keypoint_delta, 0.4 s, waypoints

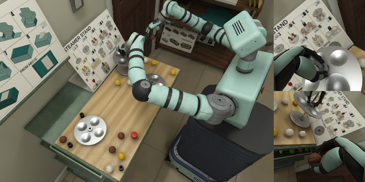R 111 824 1047, 0 100 -1, -98 0 -18, 27, tips 13 19 104, 20 59 105, 5 58 105. L -54 809 853, 10 98 17, 86 0 -51, 17, tips 12 -24 104, 20 -55 105, 6 -54 105. Base. Camera 1795, 1 81 59, 100 -1 0

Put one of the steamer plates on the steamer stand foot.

R500500500485500497515500502t501510498i499495499m500495499 L497559498493498510520498497t502487496i499508498m500506498 B500500500
